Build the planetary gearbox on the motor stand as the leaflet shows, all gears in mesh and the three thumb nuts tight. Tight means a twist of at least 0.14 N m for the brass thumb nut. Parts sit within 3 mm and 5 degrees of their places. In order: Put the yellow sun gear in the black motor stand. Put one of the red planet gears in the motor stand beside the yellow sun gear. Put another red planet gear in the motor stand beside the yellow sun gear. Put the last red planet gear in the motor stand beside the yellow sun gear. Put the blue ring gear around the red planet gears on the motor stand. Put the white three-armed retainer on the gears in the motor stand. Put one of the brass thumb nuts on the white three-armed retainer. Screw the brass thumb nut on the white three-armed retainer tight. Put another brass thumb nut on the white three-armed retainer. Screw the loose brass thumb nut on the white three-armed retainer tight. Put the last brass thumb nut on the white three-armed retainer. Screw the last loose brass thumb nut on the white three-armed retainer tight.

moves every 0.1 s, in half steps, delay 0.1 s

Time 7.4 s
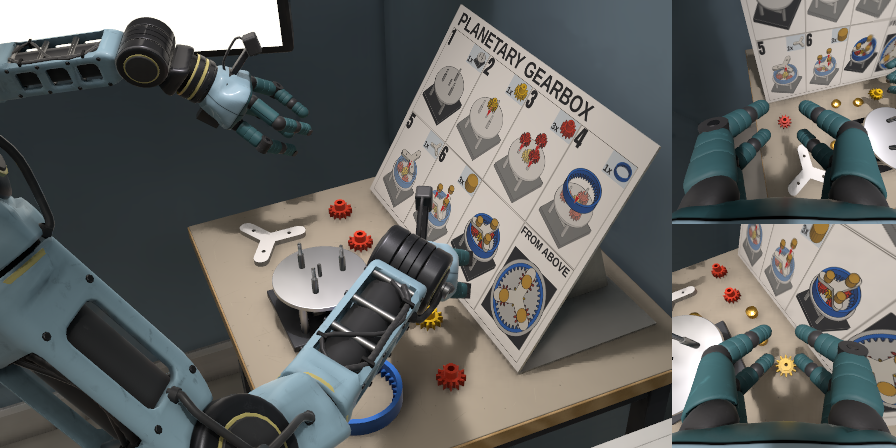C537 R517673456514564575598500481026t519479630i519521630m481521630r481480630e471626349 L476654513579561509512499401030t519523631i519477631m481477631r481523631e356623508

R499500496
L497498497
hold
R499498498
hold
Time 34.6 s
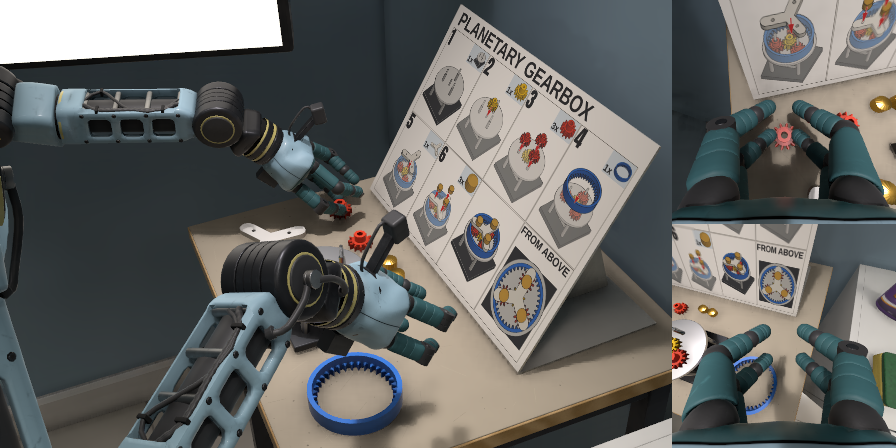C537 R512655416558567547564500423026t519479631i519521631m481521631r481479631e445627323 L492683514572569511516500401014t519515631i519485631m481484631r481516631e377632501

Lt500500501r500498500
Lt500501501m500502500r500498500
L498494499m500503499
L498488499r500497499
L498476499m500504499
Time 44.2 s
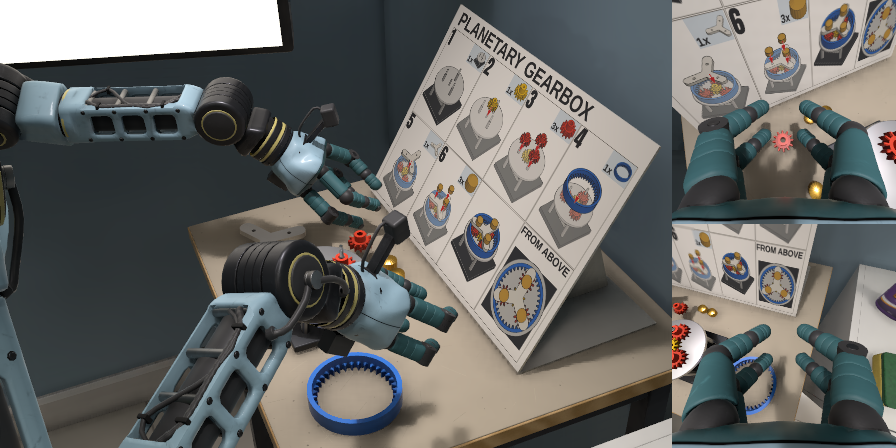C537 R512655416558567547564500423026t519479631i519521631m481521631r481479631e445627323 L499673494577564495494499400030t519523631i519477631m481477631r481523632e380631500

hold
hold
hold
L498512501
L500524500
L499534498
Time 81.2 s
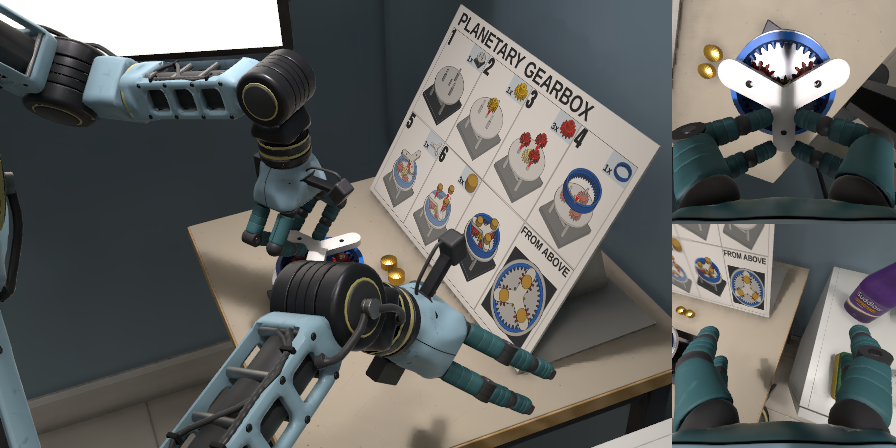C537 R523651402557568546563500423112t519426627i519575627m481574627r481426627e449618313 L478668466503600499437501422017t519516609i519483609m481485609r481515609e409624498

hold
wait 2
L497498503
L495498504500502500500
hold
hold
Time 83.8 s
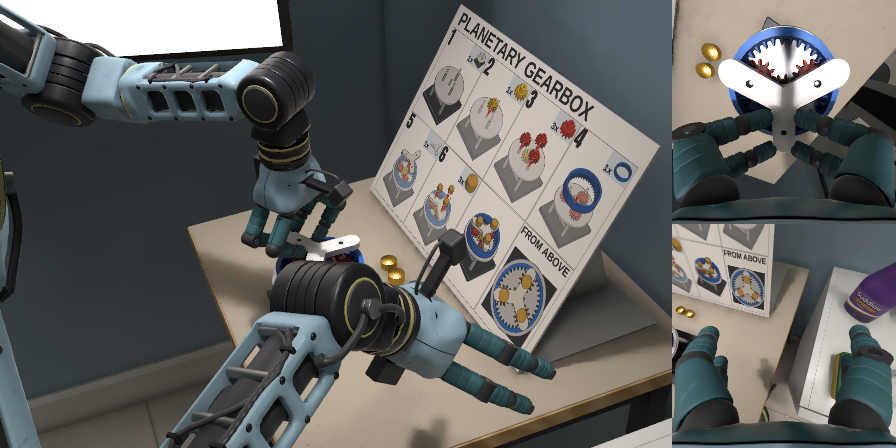C537 R523651402557568546563500423112t519426627i519575627m481574627r481426627e449618313 L478670466503600499437501423017t519516609i519483609m481485609r481515609e408624498

L498510501
L498512501
L496512501
L496510501
L496508501
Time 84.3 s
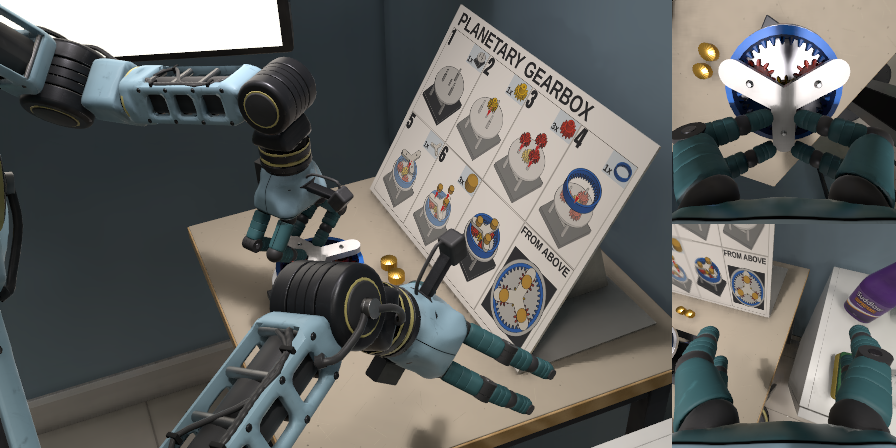C537 R523651402557568546563500423112t519426627i519575627m481574627r481426627e449618313 L478671466503600499437501422017t519516609i519483609m481485609r481515609e408624498

L498506501
L498504501
hold
hold
hold
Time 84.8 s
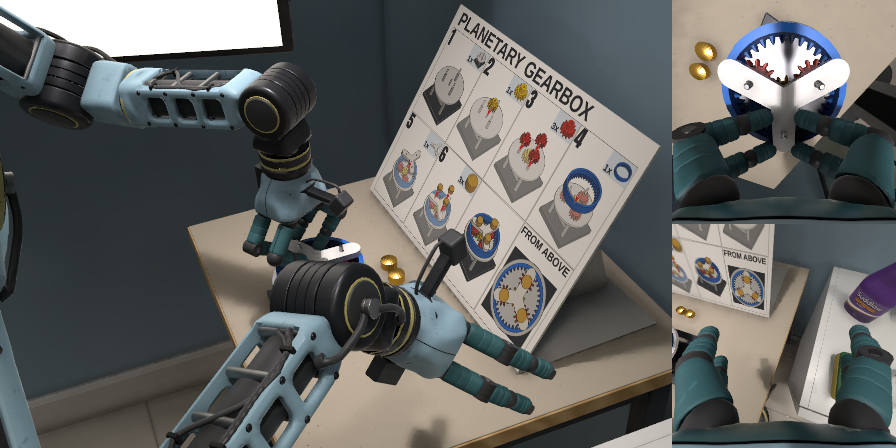C537 R523651402557568546563500423112t519426627i519575627m481574627r481426627e449618313 L478673466503600499437501422017t519516609i519483609m481485609r481515609e408625498

Lt500498500i500504497
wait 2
Lt500499499i500502499m500501499r500499499
Lt500500499i500500501m500500501r500499500
Lt500502499i500498500m500498500r500502500
Lt500504500i500495500m500496500r500505500
Lt500509500i500492500m500491500r500510500
Lt500507500
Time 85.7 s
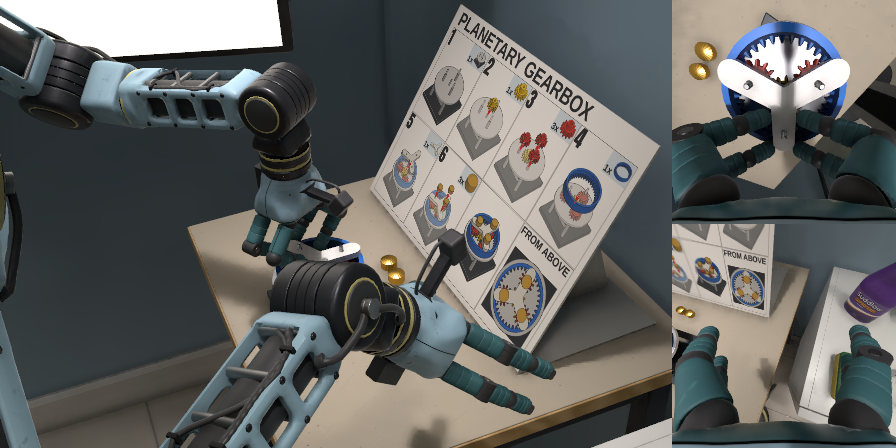C537 R523651402557568546563500423112t519426627i519575627m481574627r481426627e449618313 L478673466503600499437501422023t519519609i519480609m481483609r481518609e408625498

Li500496500r500506500
Lt500501500r500502500
L498496501
L498492501
L496480501
L496464501
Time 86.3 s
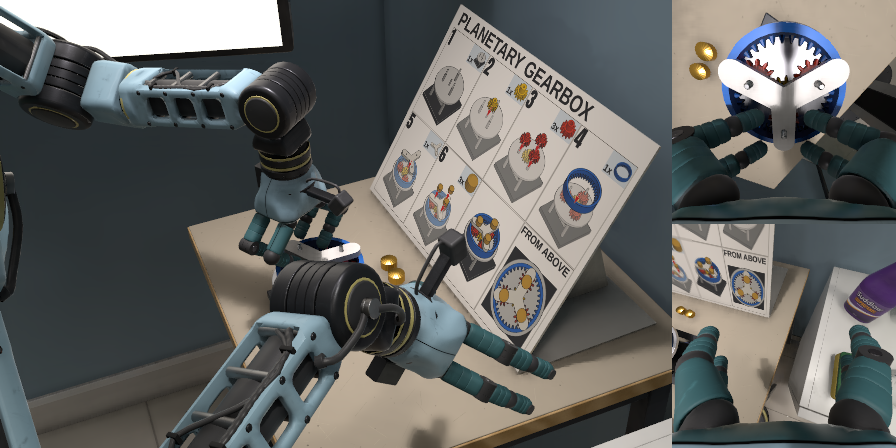C537 R523651402557568546563500423112t519426627i519575627m481574627r481426627e449618313 L478673466503600499437501423034t519525609i519475610m481476609r481525609e408625498

L496450501
L498442501
L498450501
L498468501
L498484501
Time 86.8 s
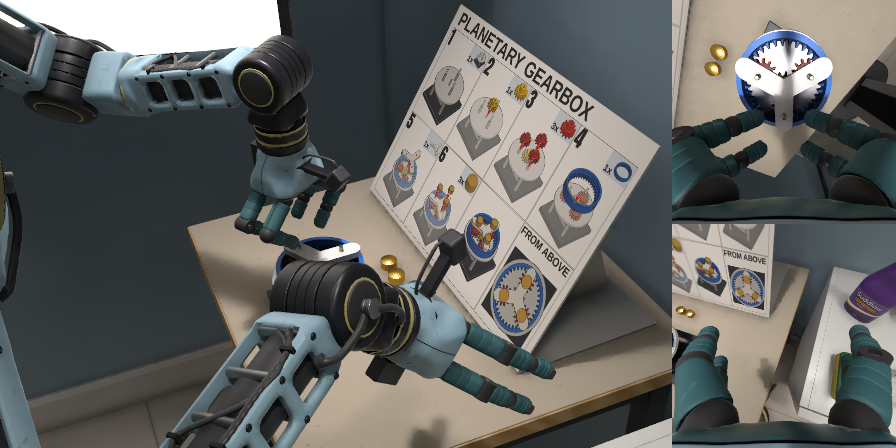C537 R523651402557568546563500423112t519426627i519575627m481574627r481426627e449618313 L478664466503600499437501422034t519525609i519475610m481475609r481525609e409623499

hold
hold
hold
hold
Lt500505507i500495507m500495507r500505507
Lt500517517i500483517m500482517r500518517
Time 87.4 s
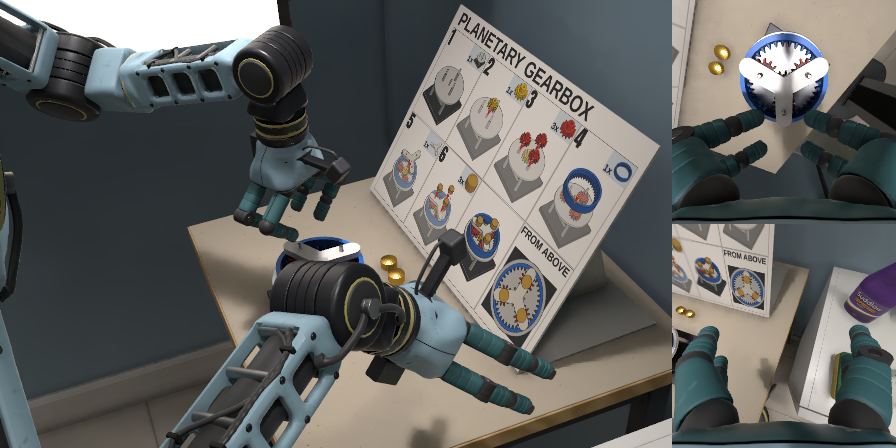C537 R523651402557568546563500423112t519426627i519575627m481574627r481426627e449618313 L478662466503600499437501423034t519525609i519475610m481475609r481525609e410623499

Lt500530521i500468521m500468521r500532521
Lt500534515i500468516m500468516r500532516
Lt500522506i500473507m500473507r500527507
Lt500510501
Lt500505500r500507500
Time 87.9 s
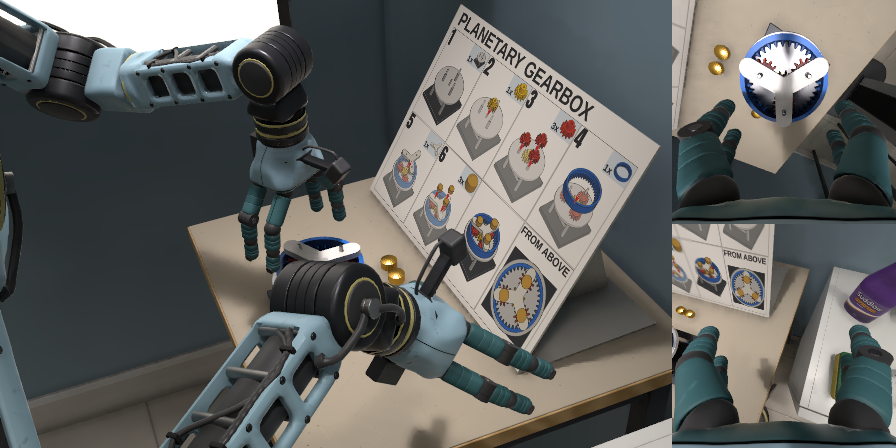C537 R523651402557568546563500423112t519426627i519575627m481574627r481426627e449618313 L478662466503600499437501423108t519563632i519438632m481438631r481562631e410623499

hold
L500496500499498498500t500496500i500506500m500506500r500493500
L513484501495486497500t500488500i500512500m500512500r500488500
L530470502490470495500t500489499m500512500r500488500
L557452509485442492500t500491499i500510499m500511500r500489500
L578442517483418492500t500490499i500510499m500511499r500489499e543482477
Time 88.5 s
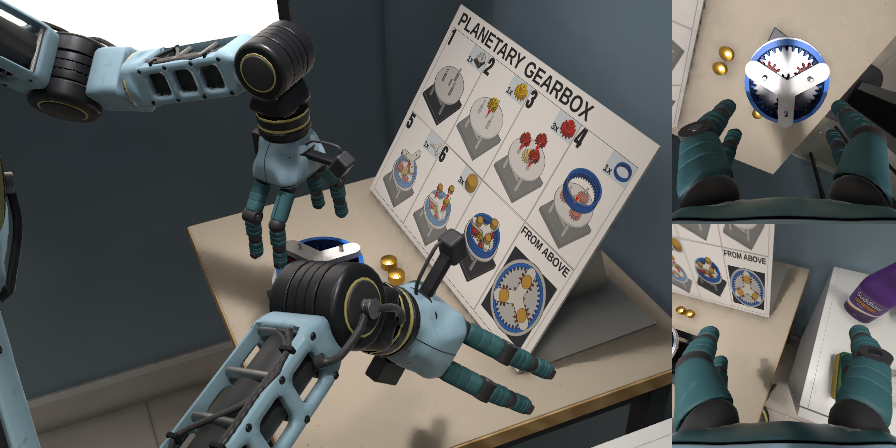C537 R523651402557568546563500423112t519426627i519575627m481574627r481426627e449618313 L480660466504600497442500419096t519556632i519443632m481443631r481556631e410623498

L589446527484402494500t500489500i500511500m500511500r500489500
L589460535489394497500t500488500i500512500m500511500r500489500
L580482541494390500500t500488500i500512500m500512500r500488500
L569504545499388502500t500488500i500511500m500512500r500488500
L557526546502386501500t500488500i500512500m500512500r500488500
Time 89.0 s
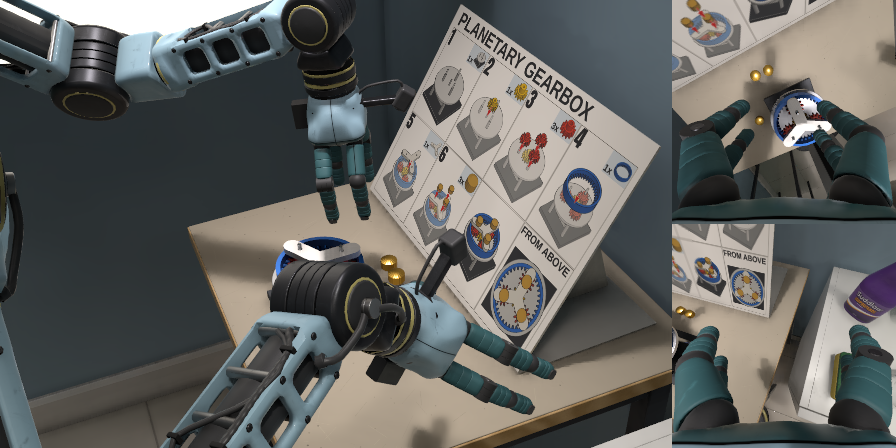C537 R523651402557568546563500423112t519426627i519575627m481574627r481426627e449618313 L497651471510599492501492400066t519540631i519458631m481458631r481541631e420618492

L544548546506386500500t500488500i500512500m500512500r500488500
L534574546510386499500t500493500i500512500m500512500r500489500
L523594545512390499500t500495500i500505500m500505500r500495500e515498466
L514606542515400500500t500497500i500506500m500505500r500495500e516496468
L509604537515414500500t500495499i500506498m500506498r500494498e518490470
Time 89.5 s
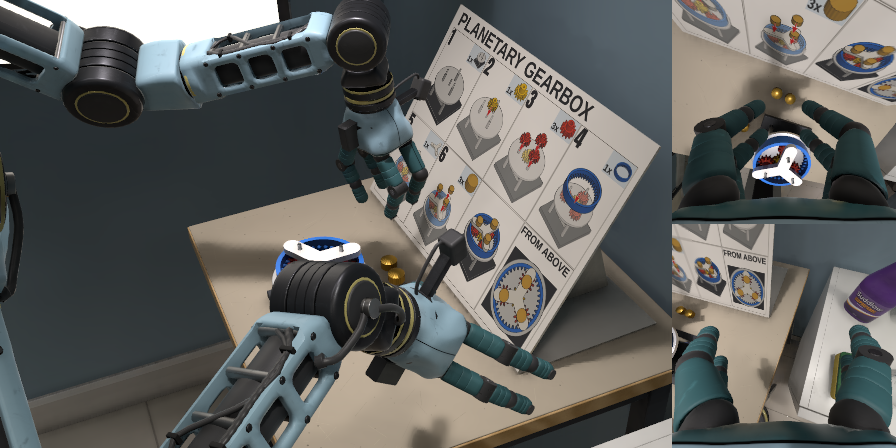C537 R523651401557568546563500423112t519426627i519575627m481574627r481426627e449618313 L507662480510599504571496430036t519526631i519474631m481474631r481526631e425617485

L502584529513438501500t500499500i500502500m500501500r500499500
L499558519508460500500i500501500m500501500r500499500
L497532511
hold
hold
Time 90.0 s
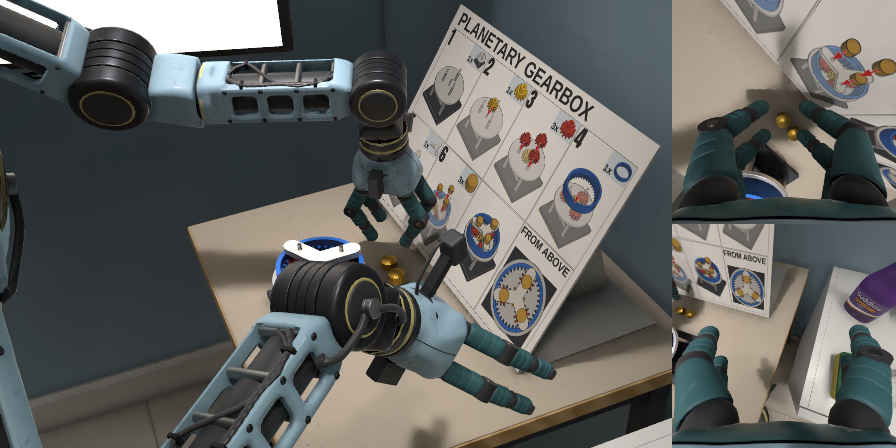C537 R523651401557568546563500423112t519426627i519575627m481574627r481426627e449618313 L508677485505599514594500465030t519523631i519477631m481477631r481523631e429615480

L496500501502498499500
hold
hold
hold
L498512501
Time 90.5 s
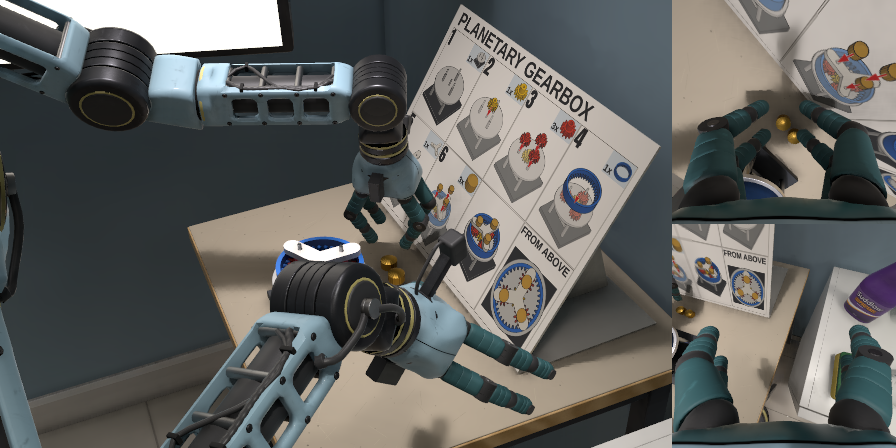C537 R523651401557568546563500423112t519426627i519575627m481574627r481426627e449618313 L508678486505599515594500467030t519523631i519477631m481477631r481523631e429615480

L497526503
L497536503
L496538501
L498532501
L496526501
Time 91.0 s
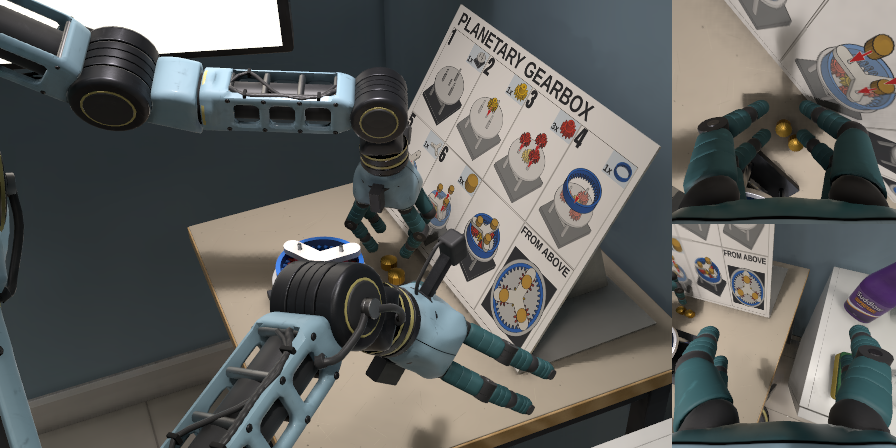C537 R523651402557568546563500423112t519426627i519575627m481574627r481426627e449618313 L508683486505599515594501467030t519523631i519477631m481477631r481523631e430614479

L496516501
L496510501
hold
L498502501
hold
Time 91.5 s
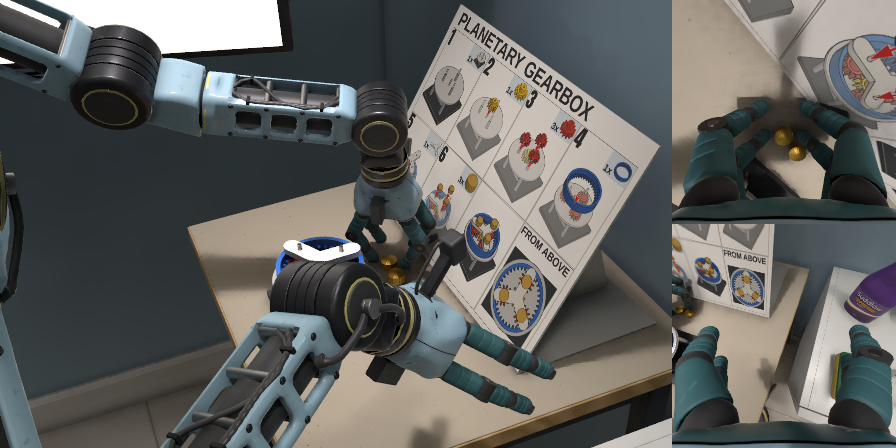C537 R523651402557568546563500423112t519426627i519575627m481574627r481426627e449618313 L508687486505599515594501467030t519523631i519477631m481477631r481523631e431613477

hold
hold
hold
L496500499499500498500
L495500497r500501500
hold
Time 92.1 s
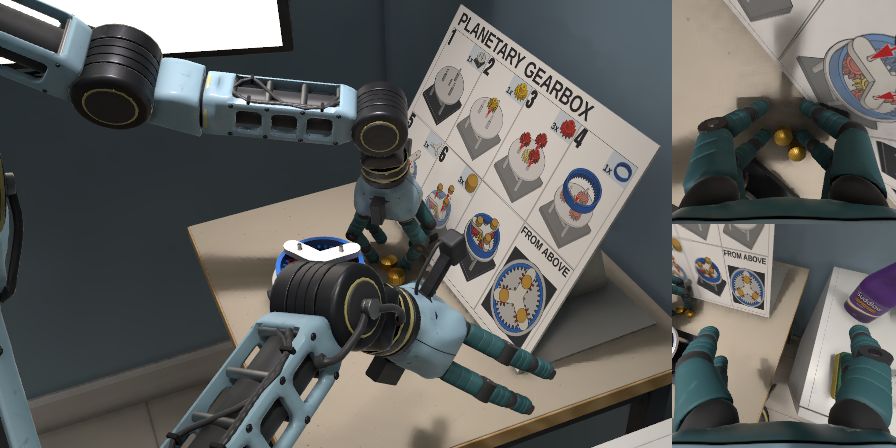C537 R523651402557568546563500423112t519426627i519575627m481574627r481426627e449618313 L508687486505599515594500467030t519523631i519477631m481477631r481523631e431613477

hold
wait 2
Lt500490500i500510500m500510500r500490500
Lt500493498i500510497m500510497r500490497
Lt500484494i500524491m500524491r500476491
Lt500477489i500534481m500535481r500466481
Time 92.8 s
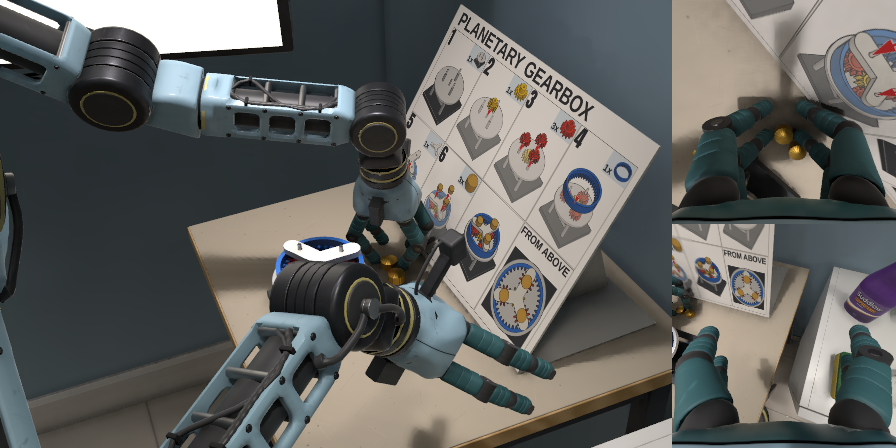C537 R523651401557568546563500423112t519426627i519575627m481574627r481426627e449618313 L508687486505599515594500467018t519517631i519483631m481482631r481518631e430614478

Lt500478489i500532481m500536479r500465479
Lt500485492i500521486
Lt500487494i500518489m500533481r500467481
Lt500488494i500517489m500531482r500468482
Lt500489495i500516490m500530483r500470483
Lt500490495i500515491m500529484r500471484
Lt500491496i500514492m500528485r500472486
Li500513493m500527486r500473486
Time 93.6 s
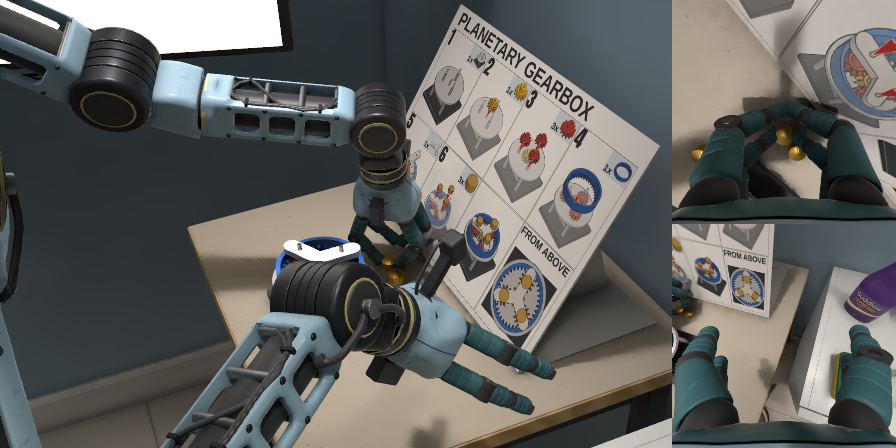C537 R523651401557568546563500423112t519426627i519575627m481574627r481426627e449618313 L508687486505599515594500467000t519508627i519497625m481486630r481516630e430614478

Lt500491496m500526486r500473487
Lt500492496i500512493m500526487r500474487
Li500512493m500525487
hold
Lt500492497i500511494m500525488r500475488
Lm500524488
Lt500493497
hold
Li500510495m500523489r500476489
Lt500494497r500477489
Li500509495m500522490
Lr500477490
Lr500478490
hold
hold
Lt500495497i500508495m500521490
hold
hold
Lt500493497i500510495m500523489r500477489
Li500511494m500524488r500476488
Lt500492497r500475488
hold
hold
Li500510494r500476488
Lt500493497i500510495m500523489r500476489
Lt500494497i500509495r500477489
Lm500522489
Li500509495m500522490r500478490
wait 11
L496492499
L496482499
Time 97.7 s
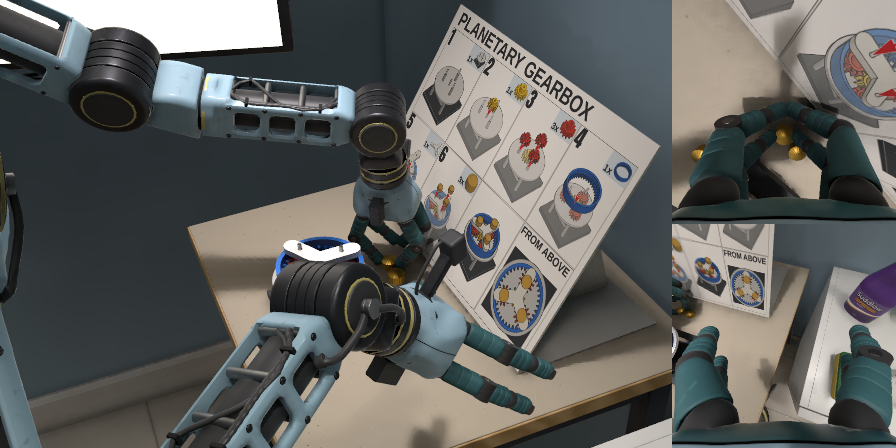C537 R523651401557568546563500423112t519426627i519575627m481574627r481426627e449618313 L508687486505599515594500467000t519508627i519497626m481485630r481516630e430614478

L496470501
L498460501
L497454503
L496460501t500495497
L496474501
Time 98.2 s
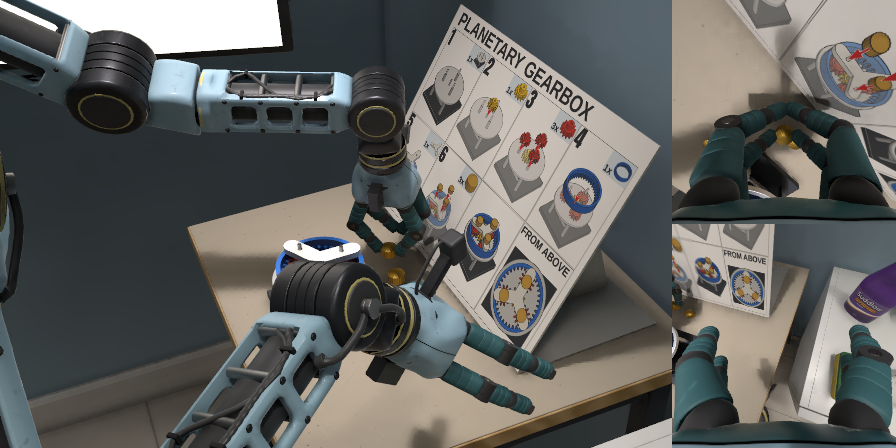C537 R523651402557568546563500423112t519426627i519575627m481574627r481426627e449618313 L508680486506599515594500467000t519508627i519497626m481485630r481516630e429615479

hold
Lt500493497m500523489r500477489
Li500510494m500524488r500476488
L498498501i500511494
hold
Li500510494
hold
Lr500476489
Li500510495
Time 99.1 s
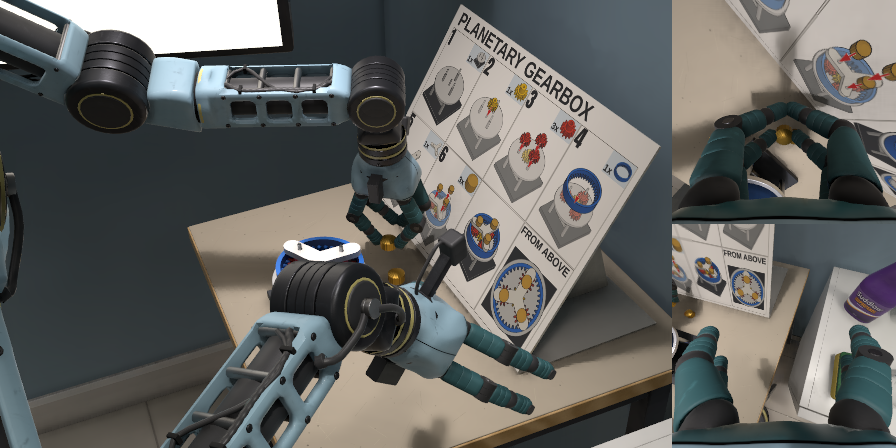C537 R523651402557568546563500423112t519426627i519575627m481574627r481426627e449618313 L508678486505599515594500467000t519508627i519497626m481485630r481516630e428615480

hold
hold
Lm500523489
hold
Lr500477489
Li500509495
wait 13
L497478503496510501500
L496454501492518500500
L492416488489532497500
L483390470488542493500e477514529
L469382442491552492500e472520525
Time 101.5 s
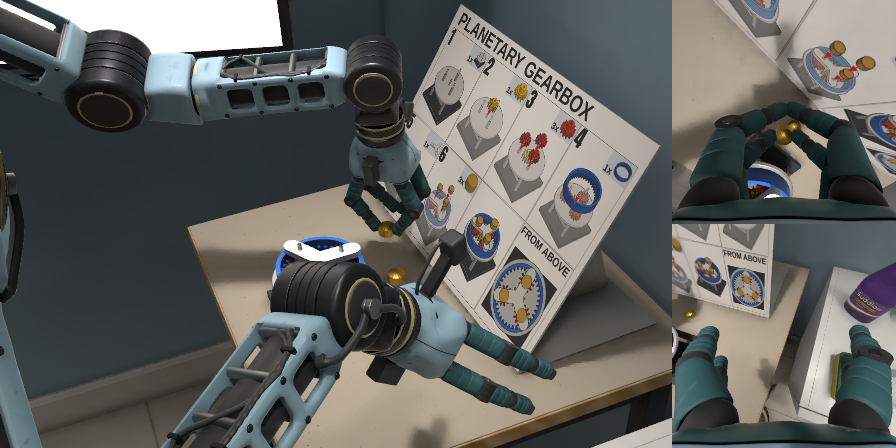C537 R523651402557568546563500423112t519426627i519575627m481574627r481426627e449618313 L508670485507599510590498457000t519508627i519497626m481485630r481516630e427616482

L454396420496556493500
L442442413503554497500
L437488416509548502500
L445518437512536505500
L457528460510524505500
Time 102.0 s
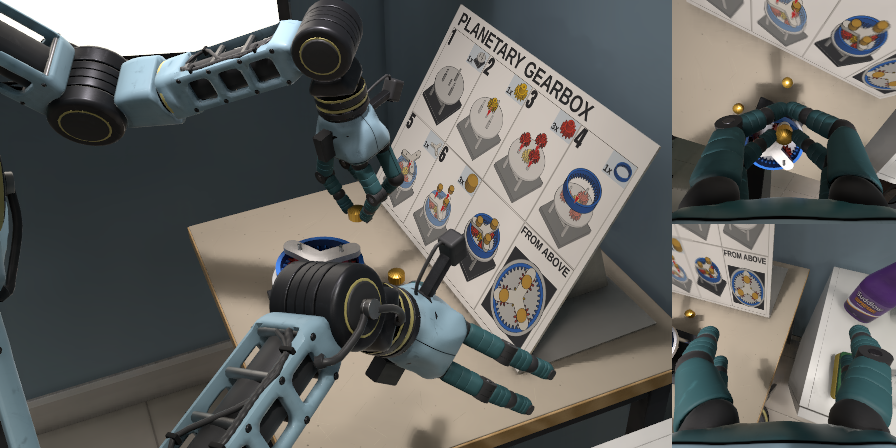C537 R523651401557568546563500423112t519426627i519575627m481574627r481426627e449617313 L499656470514599507570495428000t519508627i519497626m481485630r481516630e420622484

L476522480
hold
L493504498501502502500
L496500499
hold
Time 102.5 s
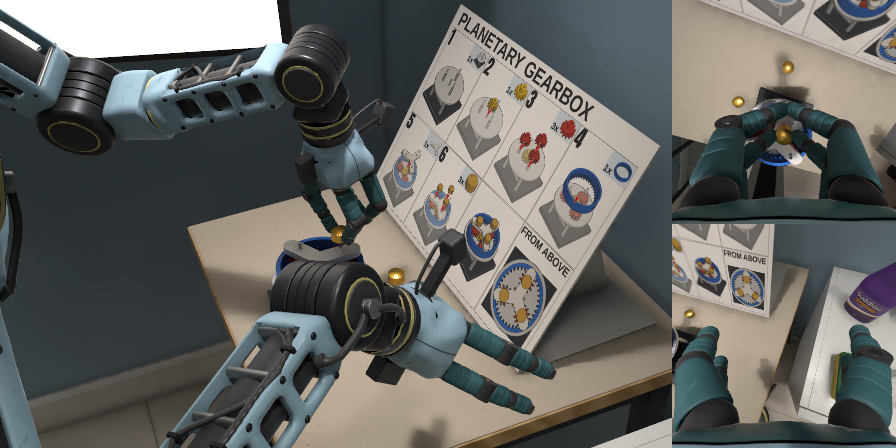C537 R523651402557568546563500423112t519426627i519575627m481574627r481426627e449617313 L495660466512599510564499423000t519508627i519497626m481485630r481516630e417625483

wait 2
Lt500512503i500492504
Lt500523505i500487504
Lt500527506i500486505
Lt500527503i500485504
Lt500528499i500485503
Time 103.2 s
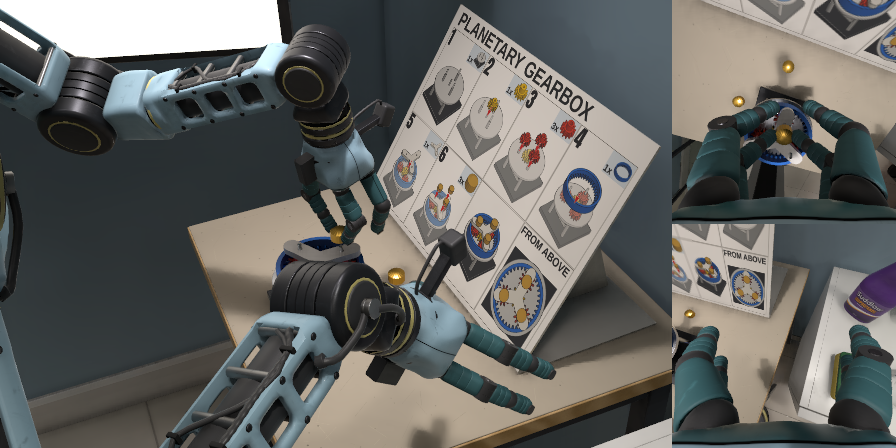C537 R523651402557568546563500423112t519426627i519575627m481574627r481426627e449617313 L494660466512599510564500423029t519531633i519486630m481485630r481516630e417625483

Lt500528496i500485503
Lt500528493i500485502
Lt500525491i500484501
Lt500519492i500484500
Lt500514494i500484499
